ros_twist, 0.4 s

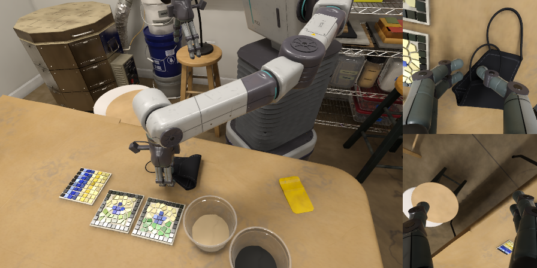R 563 57 963, 0 0 -100, 0 100 0, 126, tips 0 -75 146, 12 74 147, -12 74 147. L 793 384 764, 0 0 -100, -56 -83 0, 20, tips 0 19 145, 12 -18 147, -12 -18 147. Camera 883 789 1310, -32 -64 -70, -88 48 -5

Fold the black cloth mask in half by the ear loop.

right_twist: {linear: {x: 0.000, y: 0.000, z: 0.000}, angular: {x: 0.00, y: 0.00, z: 0.00}}
right_gripper: {position: 0.126}
right_thumb: {thumb_x: 0.000, thumb_y: 0.000, thumb_z: 0.000}
right_index: {index_x: 0.000, index_y: 0.000, index_z: 0.000}
right_middle: {middle_x: 0.000, middle_y: 0.000, middle_z: 0.000}
left_twist: {linear: {x: 0.000, y: 0.000, z: 0.000}, angular: {x: 0.00, y: 0.00, z: 0.00}}
left_gripper: {position: 0.004}
left_thumb: {thumb_x: 0.000, thumb_y: -0.014, thumb_z: 0.000}
left_index: {index_x: 0.000, index_y: 0.017, index_z: -0.001}
left_middle: {middle_x: 0.000, middle_y: 0.018, middle_z: -0.001}
